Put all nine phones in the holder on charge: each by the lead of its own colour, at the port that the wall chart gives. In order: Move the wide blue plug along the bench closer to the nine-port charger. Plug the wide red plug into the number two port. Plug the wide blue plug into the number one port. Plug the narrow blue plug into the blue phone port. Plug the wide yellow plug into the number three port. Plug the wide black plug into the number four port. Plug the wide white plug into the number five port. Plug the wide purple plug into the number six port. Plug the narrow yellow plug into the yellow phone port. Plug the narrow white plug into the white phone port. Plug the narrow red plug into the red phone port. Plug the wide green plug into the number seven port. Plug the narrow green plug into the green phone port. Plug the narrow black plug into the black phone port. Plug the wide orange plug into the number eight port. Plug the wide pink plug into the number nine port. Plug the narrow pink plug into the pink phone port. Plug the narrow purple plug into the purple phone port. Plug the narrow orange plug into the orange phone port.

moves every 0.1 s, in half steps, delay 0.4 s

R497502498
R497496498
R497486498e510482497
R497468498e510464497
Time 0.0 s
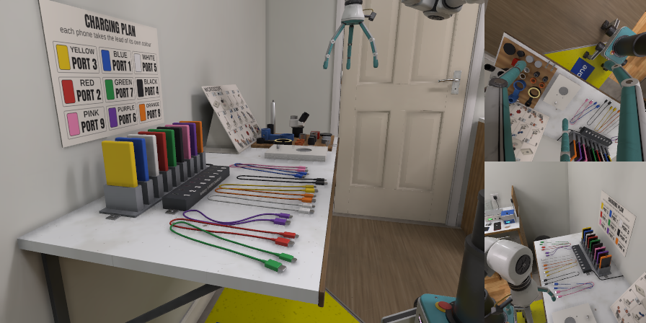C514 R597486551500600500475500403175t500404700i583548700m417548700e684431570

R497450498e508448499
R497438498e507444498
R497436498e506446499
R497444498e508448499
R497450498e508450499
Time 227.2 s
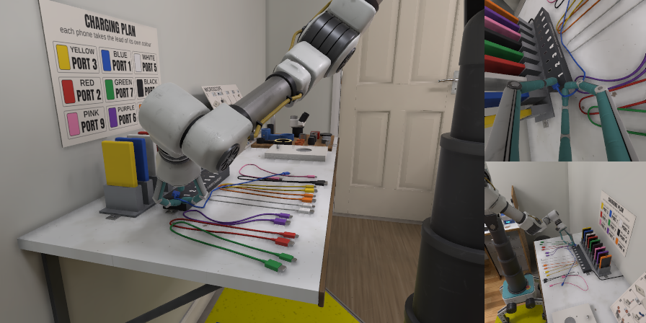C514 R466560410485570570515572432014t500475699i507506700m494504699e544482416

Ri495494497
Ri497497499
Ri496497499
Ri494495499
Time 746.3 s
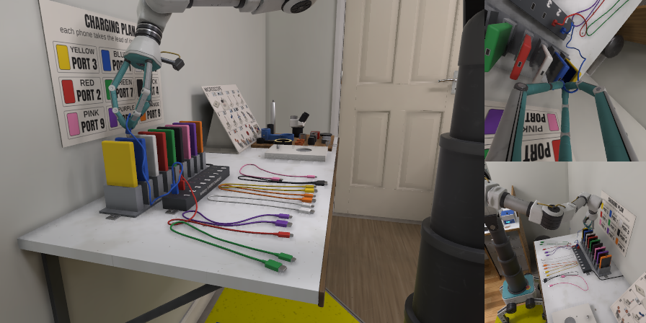C514 R435520425482590461479458412000t500489697i503502699m497502699e538440477

R503500502
R505500504
R506502505
R506504505
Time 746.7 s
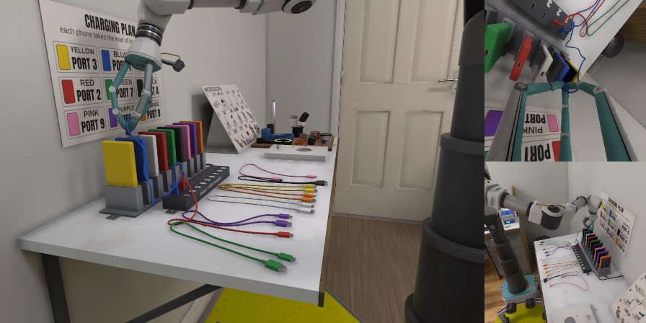C514 R435521425482590461480458412000t500489697i503502699m497502699e538440477

R505506504
hold
hold
hold
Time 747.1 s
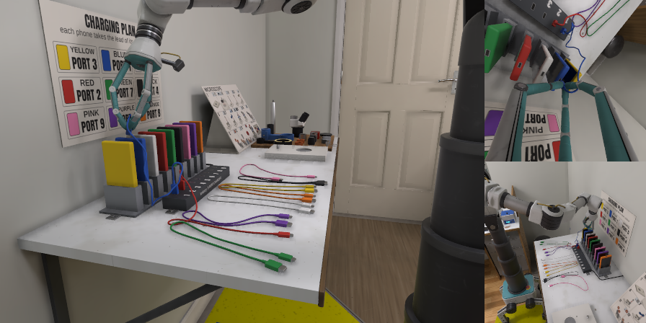C514 R435521425482590461479458412000t500489697i503502699m497502699e538440477

R503502502
R503498502
R503494502
R505492504
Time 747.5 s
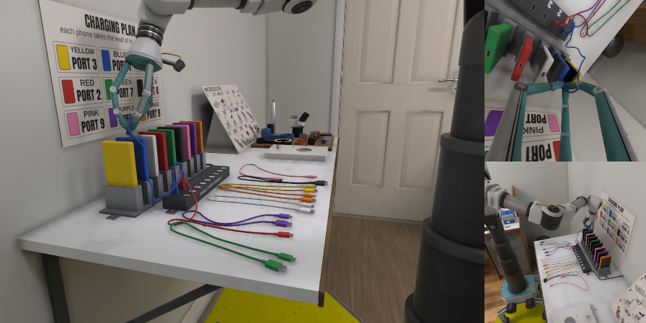C514 R435521425482590461480458412000t500489697i503502699m497502699e538440477

hold
hold
hold
hold
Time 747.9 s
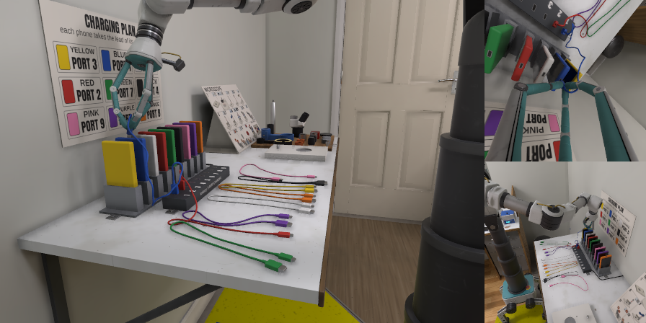C514 R435520425482590461479458412000t500489697i503502699m497502699e538440478

hold
R503502500
R503506500
R503508500
R504508501
R504508501
hold
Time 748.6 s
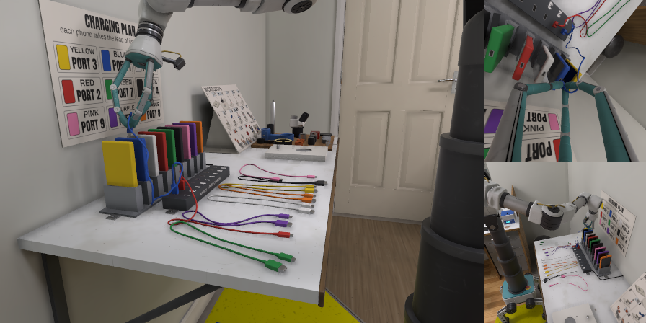C514 R435520426482590461479458412000t500489697i503502699m497502699e538440478

R503506502
hold
hold
hold
